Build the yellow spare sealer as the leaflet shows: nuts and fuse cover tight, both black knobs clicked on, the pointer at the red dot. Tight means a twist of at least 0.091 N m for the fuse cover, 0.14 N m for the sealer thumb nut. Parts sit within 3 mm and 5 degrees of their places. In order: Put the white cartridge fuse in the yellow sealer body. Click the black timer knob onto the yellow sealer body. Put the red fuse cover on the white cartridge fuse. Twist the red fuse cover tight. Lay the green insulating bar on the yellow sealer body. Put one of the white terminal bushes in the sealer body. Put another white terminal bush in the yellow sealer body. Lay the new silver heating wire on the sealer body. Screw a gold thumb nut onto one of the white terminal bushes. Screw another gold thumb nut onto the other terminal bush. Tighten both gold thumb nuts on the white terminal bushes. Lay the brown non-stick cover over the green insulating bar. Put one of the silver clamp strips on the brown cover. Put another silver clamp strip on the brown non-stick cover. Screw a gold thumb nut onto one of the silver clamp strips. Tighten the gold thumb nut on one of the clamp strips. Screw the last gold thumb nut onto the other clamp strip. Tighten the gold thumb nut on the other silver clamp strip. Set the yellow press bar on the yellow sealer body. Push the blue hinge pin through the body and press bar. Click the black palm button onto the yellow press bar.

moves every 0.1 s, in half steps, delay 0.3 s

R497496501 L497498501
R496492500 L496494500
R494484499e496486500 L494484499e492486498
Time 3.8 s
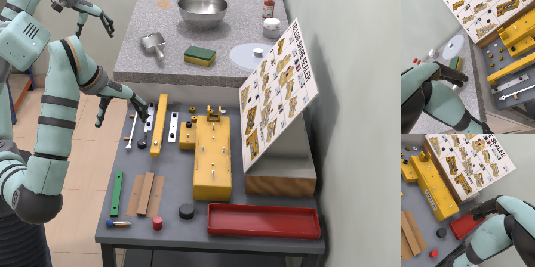C537 R464661485500600500594500533081t513490603i518589604m503589605e427674433 L431662591500600500406500467080t513510603i518411604m503410605e375645644

R493472501501500498500e487472494 L494474499501500498500e484470497
R489462499e483460494 L489464499e482460496
R491458500e481454493 L491460500e482456496
R495452502e484448497 L496454500e483452494
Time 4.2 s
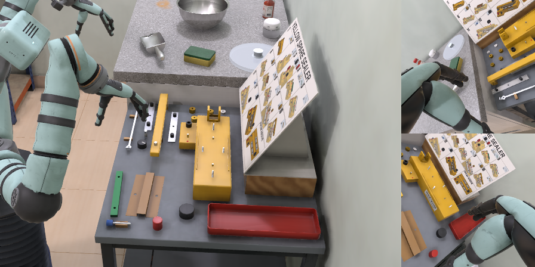C537 R464659485500600500594500533081t513490603i518589604m503589605e427673433 L431660591500600500406500467080t513510603i518411604m503410605e374643644

R496446503e489444499 L497448501e485448491
R497446501e489446499 L497448501499500497500e484448492
R497448501499500497500e487446499 L497452501e486450493
R496454503e486450496 L496456503e490454493
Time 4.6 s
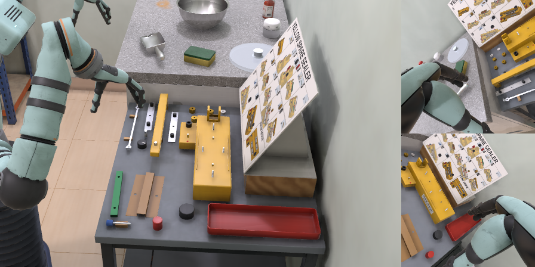C537 R462649485500600500594500533081t513490603i518589604m503589605e422662432 L430651590500600500406501467080t513510603i518411604m503410605e369633642

R496456503e486452496 L497458501e490454493
R497456501e488452497 L499458502500500500500e490454493
R497456501e488452497 L498456504e492454494
R497454501e488450497 L497456501e490454493
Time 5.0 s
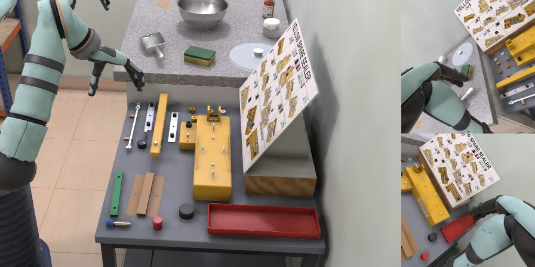C537 R462639485501600500594499533081t513490603i518589604m503589605e419650431 L430640590501600500406501467080t513510603i518411604m503410605e365621640

R497456501e487452499 L496458500e490456493
R496460503e492456498 L497460501e494460495
R498458504e493454501 L499458502e494458493
R499458502e491454500 L499460502e492456494
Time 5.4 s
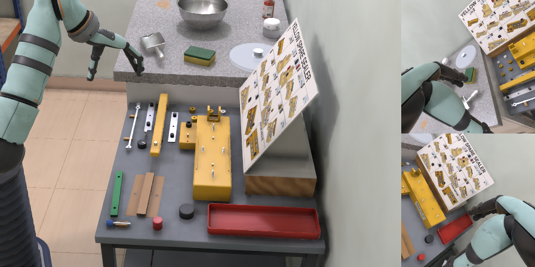C537 R462629485501600500594499533081t513490603i518589604m503589605e416639430 L430631590501600500406501467080t513510603i518411604m503410605e362610639

R497456501e491454500 L496458503e492458494
R497458501e493456501 L496458503e494460493
R496460503e495458502 L499462502e494462493
R499462502500500500500e495460502 L499464502e496462494
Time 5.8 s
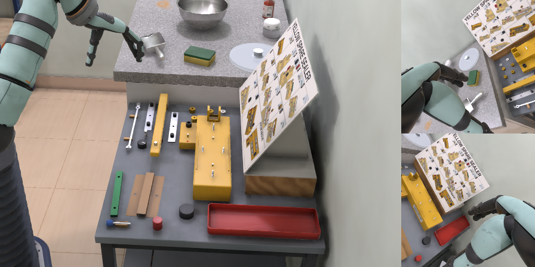C537 R462621485501600500594499533081t513490603i518589604m503589605e413629430 L430623590501600500406501467080t513510603i518411604m503410605e360600637

R499460502e495458502 L499462502e496462494
R498458504e495456502 L497458501500500500500e494460493
R496458503e496458503 L496458503e494460493
R497460501500500500500e495458502 L498460504e496462494
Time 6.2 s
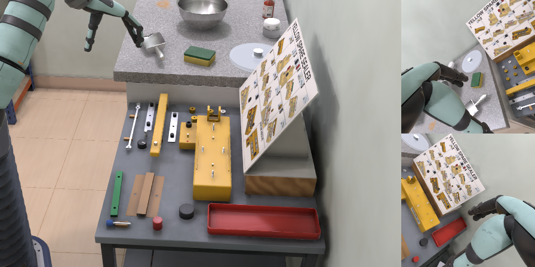C537 R462613485501600500594499533081t513490603i518589604m503589605e411619430 L430614590501600500406501467080t513510603i518411604m503410605e358591635

R499460502e496458503 L499460502e498462495
R499456502e496456503 L499460502e498460495
R499454502e496454503 L499458502e496458494
R498456504500500500500e496454503 L499458502500500500500e496460494
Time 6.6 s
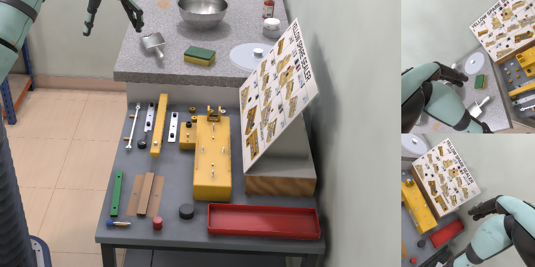C537 R463604485500600500594500533081t513490603i518589604m503589605e410609430 L431606591501600501406501467080t513510603i518411604m503410605e356582634

R498462504e495458502 L497460501e498462495
R499468502e494462499 L498468504e499466497
R499476502500500500500e495470497 L498478504499500502500e500472500
R499484502e498482499 L499486502e502484501
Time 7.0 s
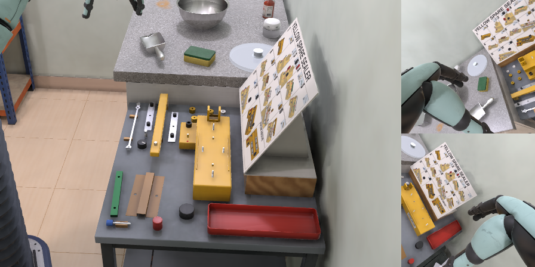C537 R463595485500600500594500533081t513490603i518589604m503589605e408599430 L431597591500600501406501467080t513510603i518411604m503410605e355573633

hold
R497496501
hold
hold
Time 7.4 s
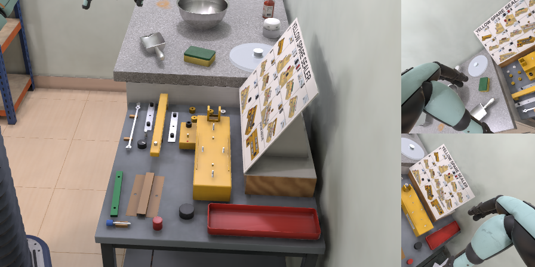C537 R464592485500600500594500533081t513490603i518589604m503589605e407592430 L431594591499600500406500467080t513510603i518411604m503410605e355566632

R495494502
B501500499
B508500491
B520501477
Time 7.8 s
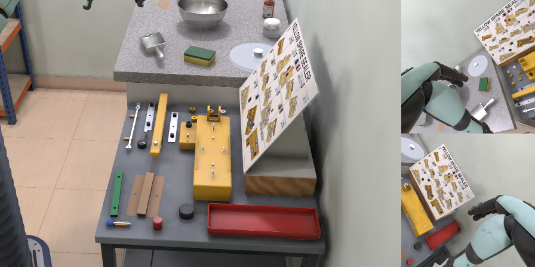C537 R464592485500600500594500533081t513490603i518589604m503589605e407593430 L432594591499600500406500467080t513510603i518411604m503410605e355567632

B532501462
B543501450
B551501442
B555500438
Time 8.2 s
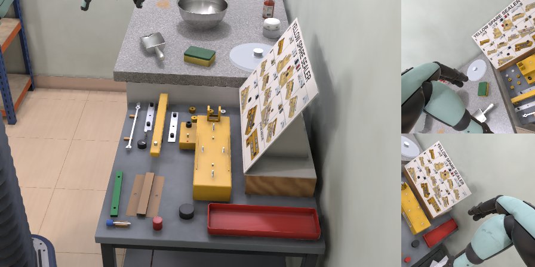C537 R464591480501600500596499528081t513490603i518589604m503589605e408593429 L437593587500600500404501471080t513510603i518411604m503410605e362567633

B554500438
B551500441
B544500449
B534501460
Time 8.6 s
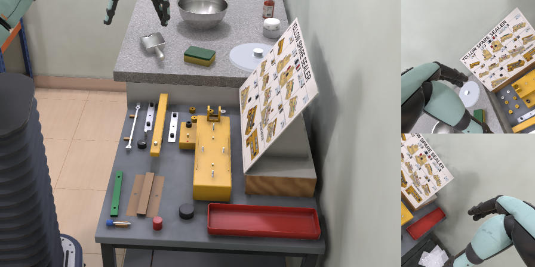C537 R478592465500600500599500511081t513490603i518589604m503589605e410593424 L470594575499600500401499489080t513510603i518411604m503410605e399567632

B523501474
B510500489
hold
hold
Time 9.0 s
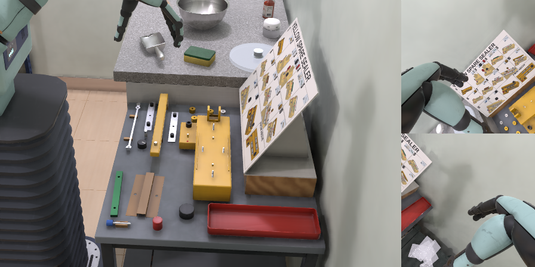C537 R483592449500600500600500497081t513490603i518589604m503589605e409592418 L491594559499600501400499503080t513510603i518411604m503410605e431566626

hold
hold
hold
hold
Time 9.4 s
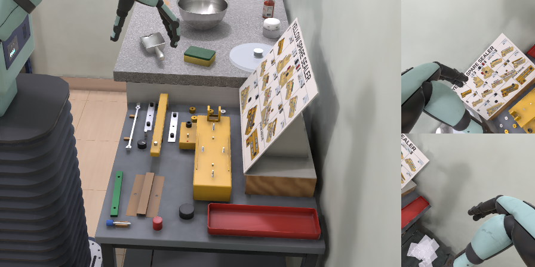C537 R481591448500600500600500496081t513490603i518589604m503589605e409592417 L490593558500600500400500504080t513510603i518411604m503410605e436566625

hold
hold
hold
L492512503500504500500t500498501i500502501m500503500
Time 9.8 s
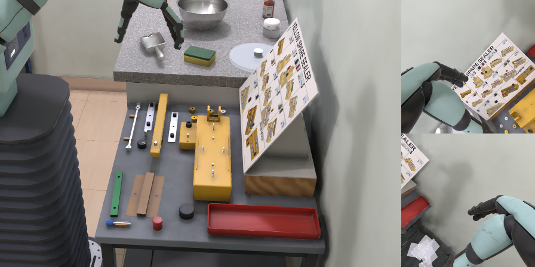C537 R484592448500600500600500496081t513490603i518589604m503589605e410593418 L493594558499600500400499504080t513510603i518411604m503410605e436567625

L493534506501510498500t500492501i500508501m500508500
L490556506501516498500t500489501i500511501m500512500
L483576508503522499500t500488500i500512500m500512500
L478596509503528499500t500488500i500511500m500512500
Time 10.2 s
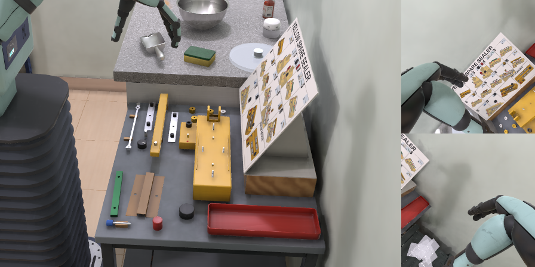C537 R482591448500600500600500496081t513490603i518589604m503589605e410592417 L491596558500600501400500506080t513509604i518412605m503412605e436567625

L473608510503532499500t500488500i500511500m500512500
L472614509504532497500t500486500i500512500m500512500
L473618510504532497500t500487500i500511500m500512500
L476620509503534499500t500489500i500512500m500512500
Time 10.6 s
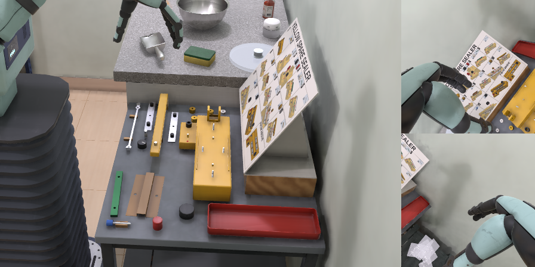C537 R483592448500600500600500496081t513490603i518589604m503589605e410592417 L488615559502600503403501524054t513494604i518427605m503427605e438575634

R499498502 L476620509501534498500t500491500i500506500m500505500
L474618508501534498500t500497500i500506500m500505500
L474616508504532497500t500499500i500501500m500501500
L473616510504532497500t500495498i500506498m500503499
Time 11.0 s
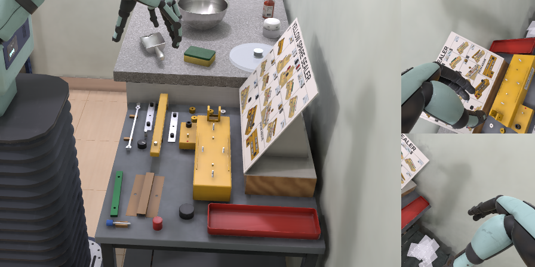C537 R483592448500600500600500496081t513490603i518589604m503589605e410592417 L483642561505600505412502548026t513480605i518442606m503442605e442589642

L473618511504534497500t500499500i500501500m500502500
L473618511504534497500t500496499i500504499m500502499
L473618510502534496500t501491498i500506499m500503499e498576510
L474618508502534496500t500501500i500499500m500500501
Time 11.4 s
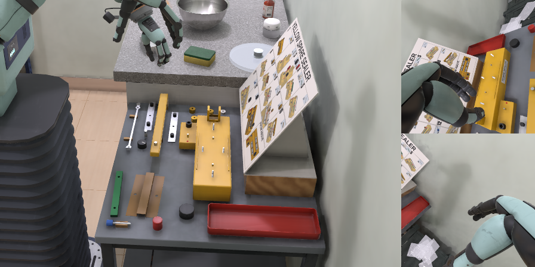C537 R483592448500600500600500496081t513490603i518589604m503589605e410593417 L478668563508600506427502569017t513475604i518447605m504445605e444606648

L476616509504532497500m500499501
L477610507504530497500
L479600508504528497500
L483584508501524498500
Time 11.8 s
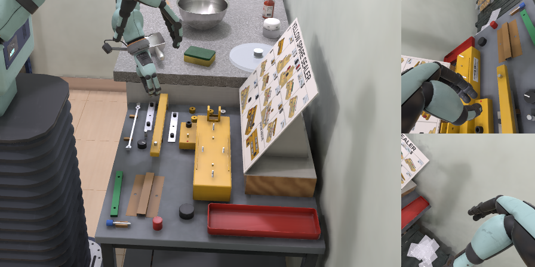C537 R483592448500600500600500496081t513490603i518589604m503589605e410592417 L472695564512599505448502585012t513472603i518449604m504446605e444623650

L486568507501518498500
L489546506501512498500
L494528504
L497514501
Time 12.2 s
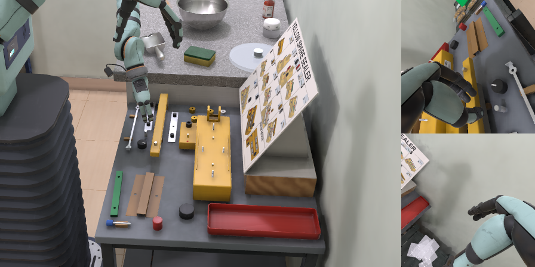C537 R483592448500600500600500496081t513490603i518589604m503589605e410592417 L469716566514599505466501594018t513476604i518446605m504445605e443637650

hold
hold
hold
L499496502
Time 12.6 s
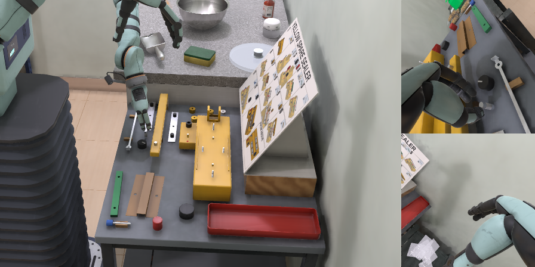C537 R483592448500600500600500496081t513490603i518589604m503589605e410592417 L468722566515599504469501595018t513476604i518446605m504445605e442642649

L499498502
L500504500
L502512501502500501500
L502518501
L500520500
L499516502
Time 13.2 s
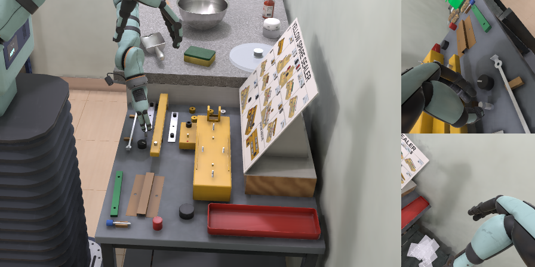C537 R483592448500600500600500496081t513490603i518589604m503589605e410592417 L468723566515599504469500595018t513476604i518446605m504445605e442642648

L497510501
L497504501
L497500501
hold
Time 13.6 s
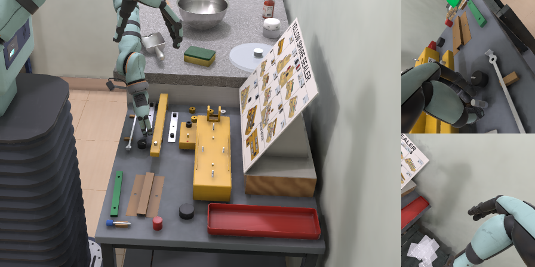C537 R483592448500600500600500496081t513490603i518589604m503589605e410592417 L468728566515599505469500595018t513476604i518446605m504445605e442645647

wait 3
L499496502
L497494501
hold
hold
L499498502
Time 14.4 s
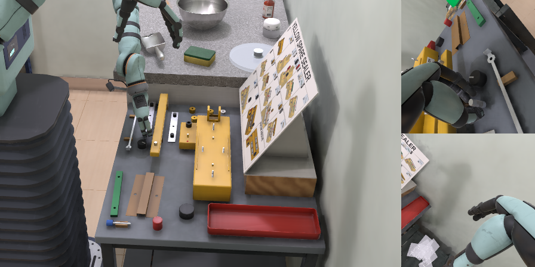C537 R483592448500600500600500496081t513490603i518589604m503589605e410592417 L468728566515599505469500595018t513476604i518446605m504445605e442646647

hold
Lt500496501i500504501m500505500
hold
Lt500496500i500505500m500506500
Lt500494500i500507500m500506500
Lt500494500i500507500m500506500
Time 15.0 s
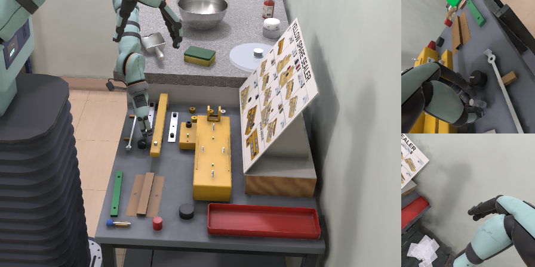C537 R483592448500600500600500496081t513490603i518589604m503589605e410592417 L468728566515599505469500595015t513475605i518447606m504448606e442645647

Lt500495500i500507500m500506500
Lt500497499i500504498m500501499
Lt501493497i499505497m500502498
Lt501488495i499505497m500503497
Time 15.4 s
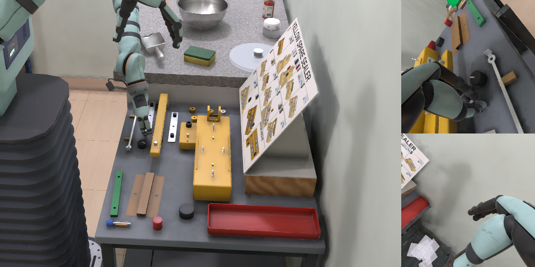C537 R483592448500600500600500496081t513490603i518589604m503589605e410592417 L468728566515599505469500595004t513470605i518453607m503454606e442645647

Lt501489496i500503498m500503498
Lt501491497i500500499m500502499
Lt501493498i500497500m501505498
L497488501i500497500
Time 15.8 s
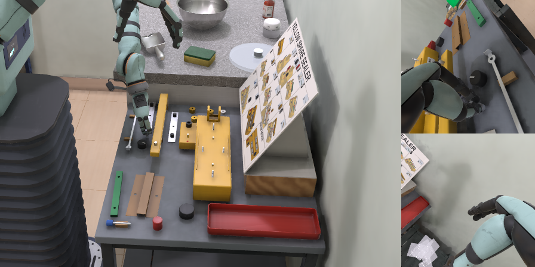C537 R483592448500600500600500496081t513490603i518589604m503589605e410592417 L468728566515599505469500595000t513469604i517459605m503454605e442645647

L497474501i500498500
L501456503
L509434504e515438505
L525434507500488500500
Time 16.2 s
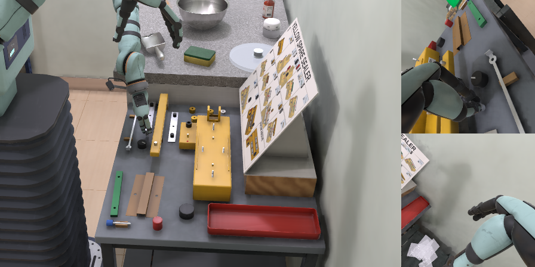C537 R483592448500600500600500496081t513490603i518589604m503589605e410592417 L468727566515599505469500595000t513468604i517459605m503453606e442645647

L547454509500468500500t501492497i500499499m500506497
L567476512500454500500i500499499
L581490516500448500500t501491497i500499499m500507497
L581496516498448499500i500500499
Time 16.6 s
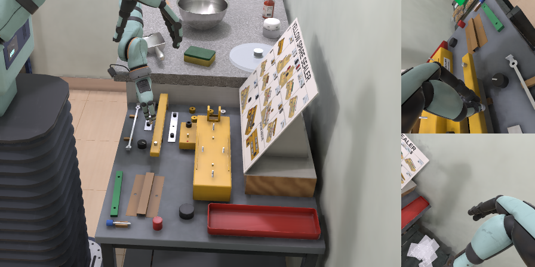C537 R483592448500600500600500496081t513490603i518589604m503589605e410593417 L473715567515599506462500593000t513468604i517459605m503453606e444635649

L577498514499450497500t500489497i500502499m501508497
L567498512501458498500
L553498510501466498500i500505498
L536504508501476498500
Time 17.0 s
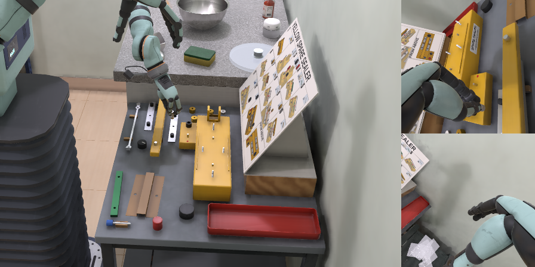C537 R483592448500600500600500496081t513490603i518589604m503589605e410593417 L490713570511599510431500572000t513468604i517460605m503454606e445637646

L518512504501486498500
L505512503
L499504502t500490497i499502499m501507497
Lt500492497i499501499m501506497
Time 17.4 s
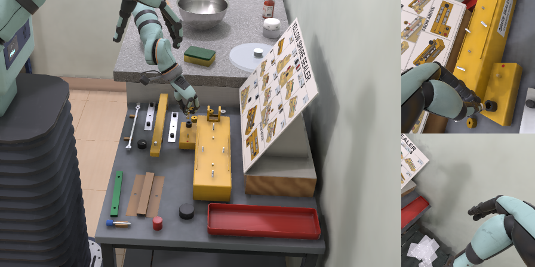C537 R483592448500600500600500496081t513490603i518589604m503589605e410593417 L500714572508599513416499554000t513468605i518462604m503454606e448641642

hold
Lm500506497
L498498499
L499500497
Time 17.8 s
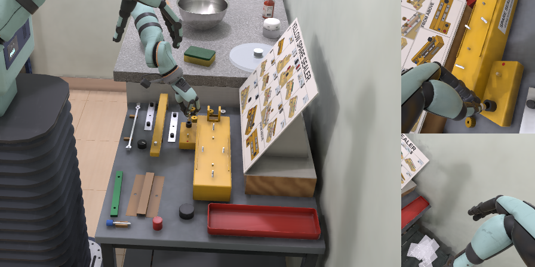C537 R483592448500600500600500496081t513490603i518589604m503589605e410593417 L501715572508599514415500553000t512469605i517462604m504454606e448642641

L500502496
L499506497t501490497
L497508501
L497508501
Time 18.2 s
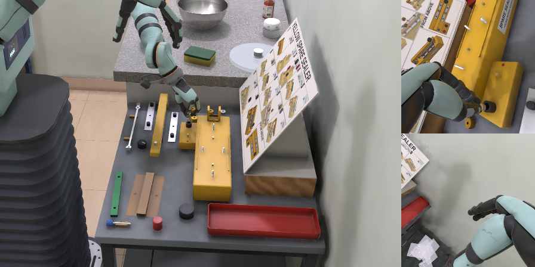C537 R483592448500600500600500496081t513490603i518589604m503589605e410593417 L501716572508599514415500553000t512469605i517462604m503454606e448643641

L499508502t502489497
L499508502i500502499m500507497
L497508501
L497510501t501488497i500503499
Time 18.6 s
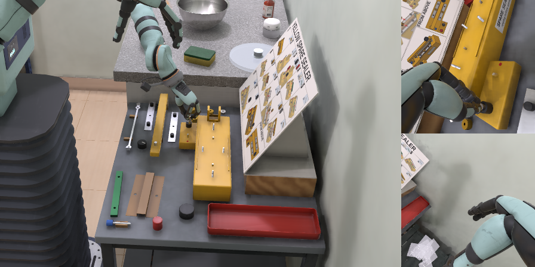C537 R483592448500600500600500496081t513490603i518589604m503589605e410593417 L501718571508599514416500553000t512469605i517462604m503454606e448644640

L497506501t501487496m501507497
hold
L499498502t501488496
Lm501508496
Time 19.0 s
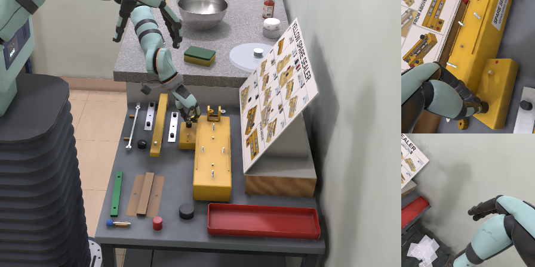C537 R483592448500600500600500496081t513490603i518589604m503589605e410593417 L501721571508599514415500553000t512469605i518462604m502454606e448646639

hold
hold
hold
hold
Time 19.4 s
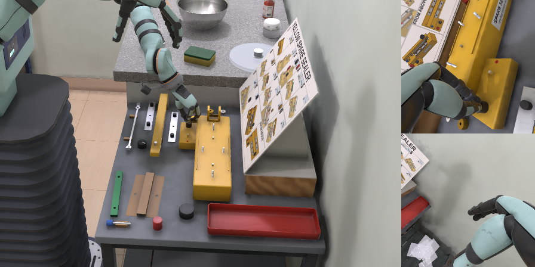C537 R483592448500600500600500496081t513490603i518589604m503589605e410593417 L501720571508599514415500553000t513468605i518461604m502454606e448646639

Lt500493498i499503499m501505498
Lt500498500i500501500m500501500
Lt500501500i500499500m500499500
Lt500501500i500498501m500499500
Lt500501499i500497501m500498499
Lt500502499i500496501m500496499
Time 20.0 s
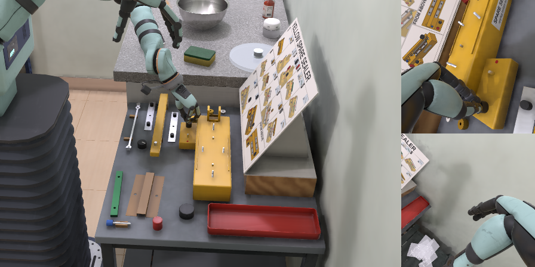C537 R483592448500600500600500496081t513490603i518589604m503589605e410593417 L501720571508599514415500553000t512470605i518461604m502454607e448646639

Lt500506499i501489501m500492499
Lt501507499i501483501m500490500
Lt500504500i500482500m500489501
Lt500499500i500493499m501489502
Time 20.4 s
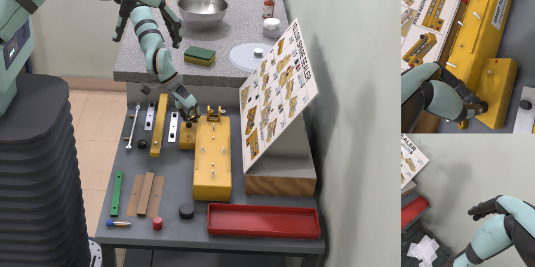C537 R483592448500600500600500496081t513490603i518589604m503589605e410593417 L501721572508599514415500553002t512472605i517460605m503454605e448646639

L502494501i499500500m501490503
L502480501i500504500m501490503
L500462500497500501500
L499438502491500505500m500501501
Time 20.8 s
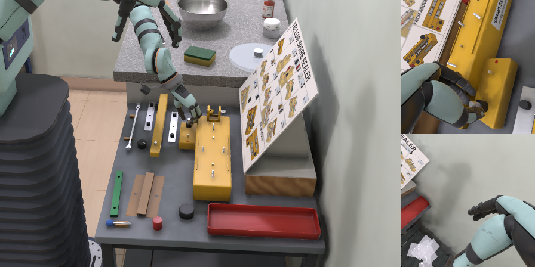C537 R482592448500600500600500496081t513490603i518589604m503589605e410593417 L501720572509599514415500553017t513476604i518444605m503449603e448646639

L498422504485498508500m499505500
L498422504484498510500m499506499
L499434502487500509500
L499452502490500506500
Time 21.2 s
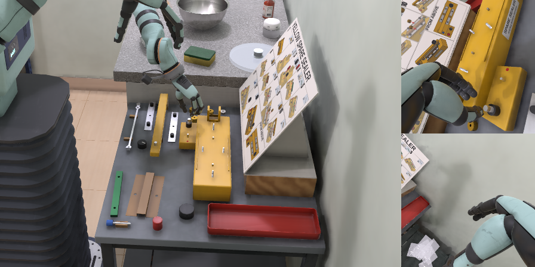C537 R483592448500600500600500496081t513490603i518589604m503589605e410593417 L501710571506599509415500553017t512474604i518448605m504442606e448641642

L499468502494500504500
hold
L499494502
hold
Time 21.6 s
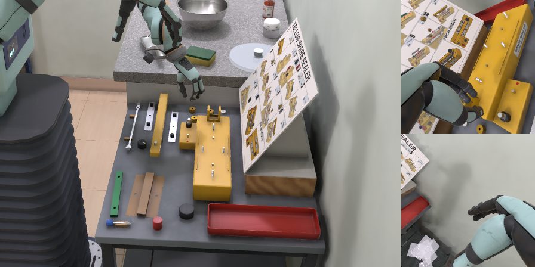C537 R483592448500600500600500496081t513490603i518589604m503589605e410593417 L501698571501600500415500553014t512474604i518448605m503447605e447632646

hold
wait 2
L497498501
hold
L497498501
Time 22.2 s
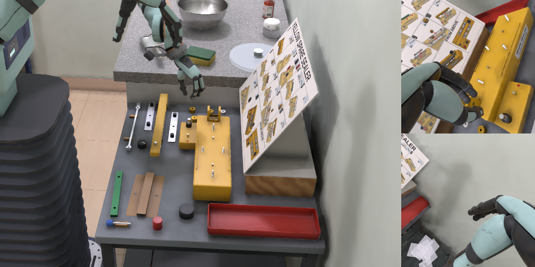C537 R483592448500600500600500496081t513490603i518589604m503589605e410593417 L501697571500600500415500553014t512474604i518448605m503447605e447631646

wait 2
B502501500
B509508500
B518518500
B524523501
B523521501
B513512500
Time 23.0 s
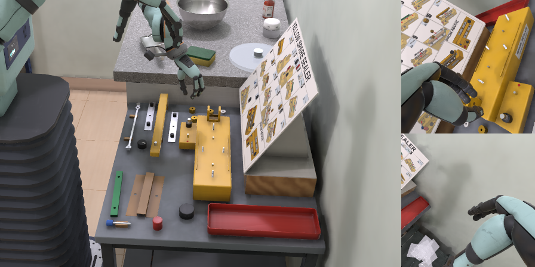C537 R483592448500600501600500496081t513490603i518589604m503589605e412593419 L502697572501600500415500553014t512474604i518448605m503447605e449631647

hold
hold
hold
hold
